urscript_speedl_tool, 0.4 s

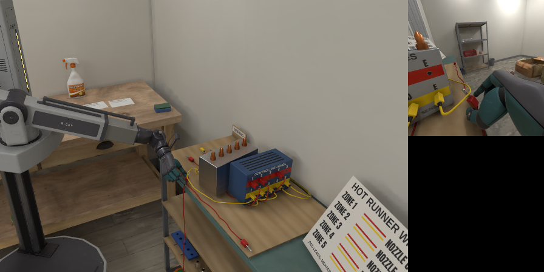R -69 1000 1434, 70 67 -23, -18 -14 -97, 13, tips 15 25 122, 15 70 123, 7 36 86, -8 31 78, -18 32 70. Base. Camera 1884, 1 48 88, 100 -1 0

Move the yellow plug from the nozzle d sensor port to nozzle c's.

speedl(in_tool([0.000, -0.002, 0.002, 0.00, 0.00, 0.00]), a=5)
rq_move(236)
set_thumb([0.000, 0.010, 0.000])
set_index([0.002, -0.018, -0.001])
set_middle([0.000, 0.000, 0.000])
set_ring([0.000, 0.000, 0.000])
set_little([0.000, 0.000, 0.000])
set_base([0.000, 0.000, 0.000])
